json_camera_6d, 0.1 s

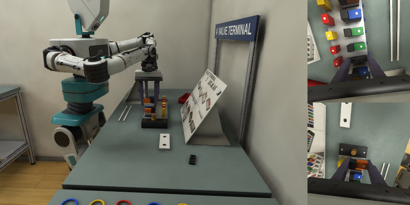R -25 0 1029, 1 95 32, -100 -1 7, 56. L -9 -24 1256, 1 95 32, -100 -2 7, 55. Base. Camera 454, -1 -95 -32
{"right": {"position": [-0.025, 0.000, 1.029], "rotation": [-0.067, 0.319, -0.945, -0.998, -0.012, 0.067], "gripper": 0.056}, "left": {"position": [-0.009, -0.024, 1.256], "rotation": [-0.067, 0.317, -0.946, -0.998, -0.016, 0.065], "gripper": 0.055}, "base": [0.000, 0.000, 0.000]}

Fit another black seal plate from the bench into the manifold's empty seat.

{"right": {"position": [-0.025, 0.000, 1.029], "rotation": [-0.067, 0.319, -0.945, -0.998, -0.012, 0.067], "gripper": 0.045}, "left": {"position": [-0.009, -0.024, 1.258], "rotation": [-0.066, 0.318, -0.946, -0.998, -0.016, 0.064], "gripper": 0.045}, "base": [0.000, 0.000, 0.000]}
